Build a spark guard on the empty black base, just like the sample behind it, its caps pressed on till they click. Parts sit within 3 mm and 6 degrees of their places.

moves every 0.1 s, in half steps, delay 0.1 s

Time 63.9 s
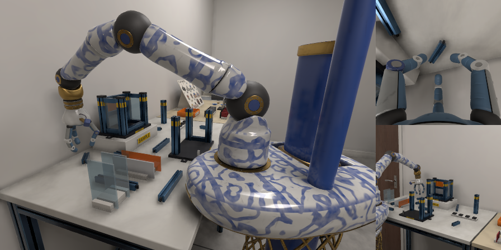C516 R398573422497599511406501465054t500465647i531518647m469518647e467480380

R499500501
hold
hold
hold
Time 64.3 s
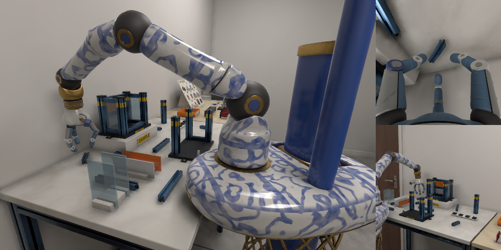C516 R398573422496599511406500465054t500465647i531518647m469518647e467480380

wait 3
R500518500
R500536500500502500500
R499548501
R499548501e485528495
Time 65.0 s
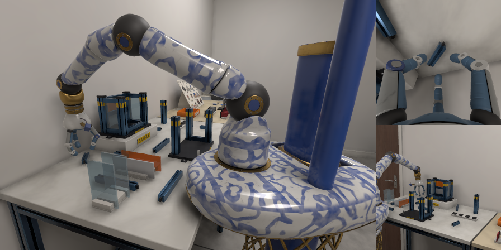C516 R398578422496599511406500466054t500465647i531518647m469518647e466482381

R500540500e489522494
R499530499
R500516500
hold
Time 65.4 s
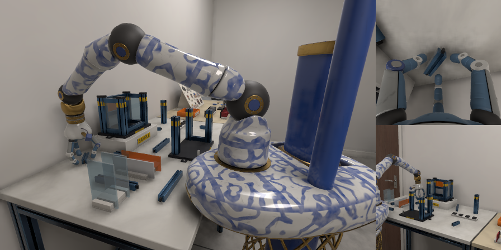C516 R397586422496599511406500466054t500465647i531518647m469518647e464487380

hold
hold
Rt500513501i491494500m509494500
hold
Rt500514500i490494500m510494500
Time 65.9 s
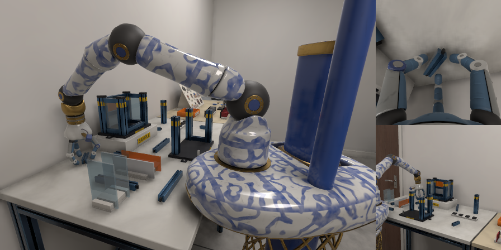C516 R397586422496599511406500466045t500471648i527516647m473516647e464487380

Rt500509499
hold
Rt500508498i496497499m503498499
Rt500510496i496496497m504497498
Rt500512495i495494497m505496498
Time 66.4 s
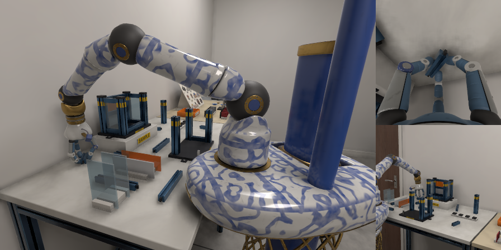C516 R397586422496599511406500466030t500480648i521513648m479513647e464487380

Rt500513494i495493496m505494497
Rt500513493i497492497m504491497
Rt500513492i498490497m503489496
hold
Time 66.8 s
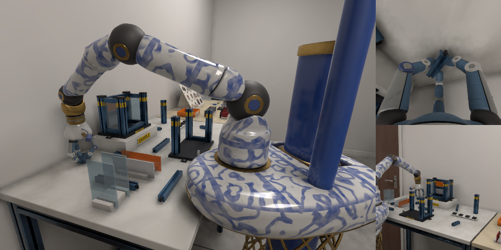C516 R397586422496599511406500466027t500482647i519513646m481514647e464487380

R501494499
R501472499
R503446497
R512438484500496500500
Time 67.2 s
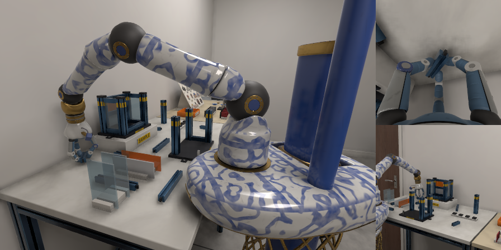C516 R398584422496599511406500466026t500482646i519512646m481513646e464486380

R526442466500490500500
R541448447500484500500
R552452432499480499500
R556454425499478499500
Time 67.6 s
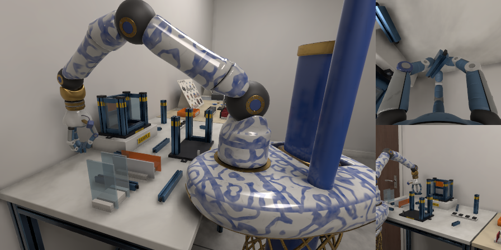C516 R403571415494599511409499459026t500481646i519512646m481513646e472473375

R559454423500478497500
R559452423500478497500
R558452424499478499500
R558454424499478499500e572452476
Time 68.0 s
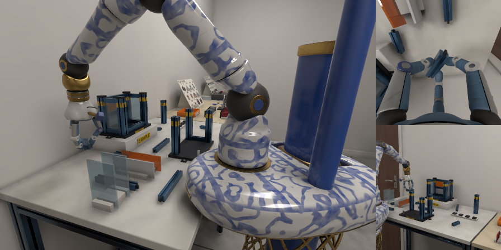C516 R415561398492599510417499445026t500481646i519512646m481513646e487458367

R558454424499478499500
R557456422500478497500
R559460423500478497500
R561466421500476500500
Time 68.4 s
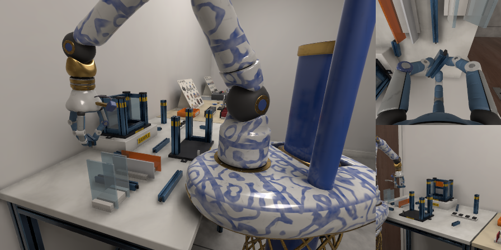C516 R428551381491599508427499431026t500481646i519512646m481513646e503448364

R561472418500476500500
R563474417500476497500
R563476417500476497500
R561476418500476500500
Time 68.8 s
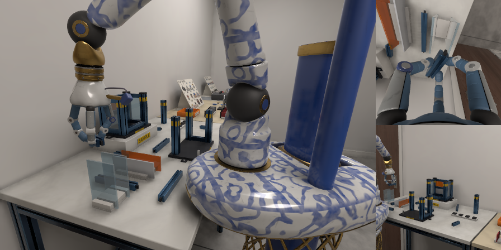C516 R442544364489599507441499419026t500481646i519512646m481513646e519442366

R561474418500476500500
R561474418500476500500
R558476421500478500500
R547482436501482499500
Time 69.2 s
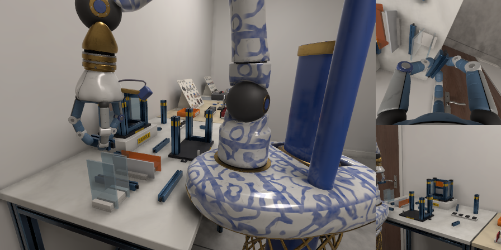C516 R455539346486599505457499410026t500481646i519512646m481513646e530439372

R535486452500486500500
R518492476t500502501i502499501m498498501
R506496495499498499500t500503501i503499502m498497502
Rt500505502i503498503m497496503
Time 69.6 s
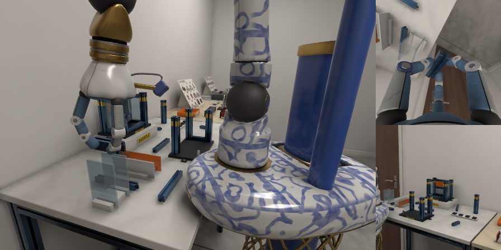C516 R463536335485599504466499406027t500481646i519512646m481513646e533438374

Rt500508500i503497502m498494502
Rt500511497i501495500m499493500
Rt500512494i499493498m501493498 B496497500
B489492500
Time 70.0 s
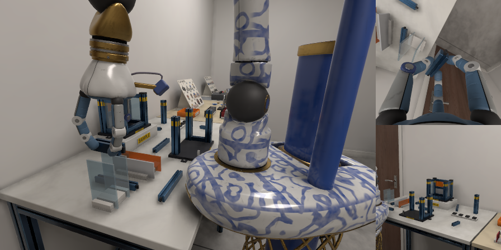C516 R464536335486599504467499406030t500481650i522513649m478512649e533438374

Rt500502496i498498497m502499497 B481487500
Rt500502495i498497497m501500497 B474482500
Rt500502495i497496496 B469477500
Rt500506494i496494496m502499497 B464474500
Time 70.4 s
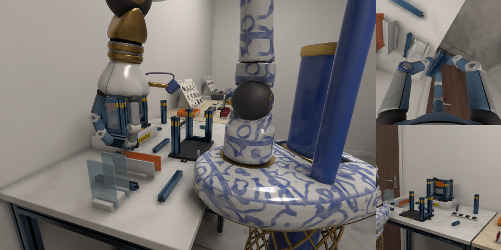C516 R470536342486599504467499406030t500480647i521513647m479513647e540438380

Rt500508496i496493498m503497498 B461472500
Rt500511498m503495499 B459471500
B459471500
R500500500 B462472500
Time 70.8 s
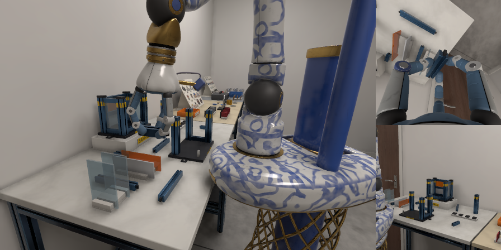C516 R484536357486599504467499406028t500481645i520512645m480514645e553438396

B465474500
Rt500503500i500499501m500496501 B470478500
Rt500504500i501499502m500494501 B477483500
Rt500506499m500492501 B483488500
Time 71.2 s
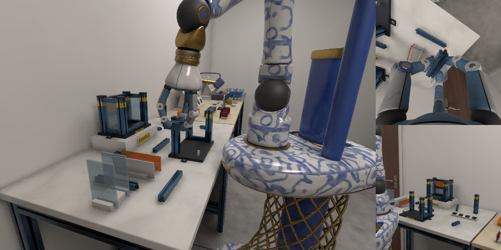C516 R497536372486599504467499406028t500481647i520512646m480514646e566438410

Rt500508498i500497501m501491500 B491494500
Rt500511496i500495500m502491498 B497496500
Rt500513494i500493498m503492496 B498491500
B496482500
